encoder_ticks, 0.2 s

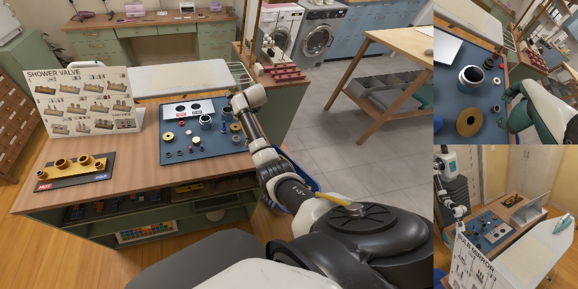R joints 34 19 69 -3 -72 33, 590 -448 64, 0 0 -100, 78 -63 0, 35, tips 15 22 124, 24 72 125, 6 72 125, -10 40 66, -22 39 59. Torso joints 405. Base. Head -25 50. Camera 67 -37 643, 57 -27 -77, -42 -91 0
2439,2267,2838,2014,1224,2419,35,15,22,124,24,72,125,6,72,125,-10,40,66,-22,39,59,405,0,0,2048,1763,2617

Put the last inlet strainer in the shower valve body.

2444,2256,2807,1999,1249,2423,35,15,22,124,24,72,125,6,72,125,-10,40,65,-21,39,60,405,0,0,2048,1764,2617
